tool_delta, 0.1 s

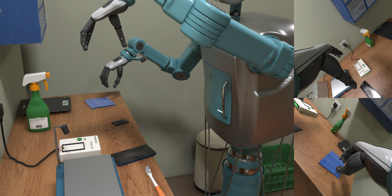R -166 465 1377, -18 98 -10, -86 -21 -47, 23, tips 15 28 124, 21 66 125, 4 66 125. L -126 190 943, 0 100 0, 97 0 25, 96, tips 15 12 123, 21 -106 124, 4 -106 125. Camera 548, 0 36 93, 100 0 0

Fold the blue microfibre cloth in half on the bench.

R496535515510500501499t500501500i500499500m500500500 L500500500
